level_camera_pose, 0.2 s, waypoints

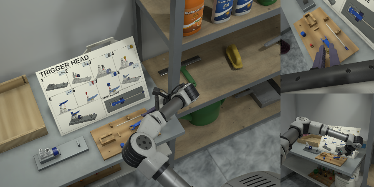R -29 1344 870, -74 67 -3, -4 0 100, 11. Base. Camera 1422, -3 80 59, 100 4 0
R493836467426567497496500600011 B500500500

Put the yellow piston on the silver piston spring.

R481832462426567493490500600009
